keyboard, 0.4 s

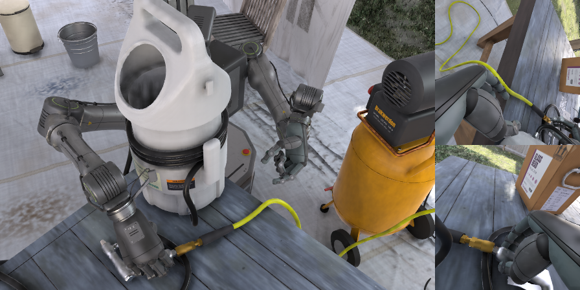R -130 854 437, 23 96 12, 43 1 -90, 23, tips 14 31 147, 24 72 149, 6 71 149, -14 70 145, -32 68 130. L 153 813 681, -80 14 -58, -46 -75 47, 31, tips 18 -22 148, 18 -90 149, 8 -52 89, -12 -48 78, -25 -47 71. Camera 1667, 0 72 69, 100 0 0

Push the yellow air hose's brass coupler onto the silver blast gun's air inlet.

R> d19 w9 i2 q2 l1 x15 thumb -1 -1 1 little 2 -1 -1 L> a13 r25 s18 k8 e11 l17
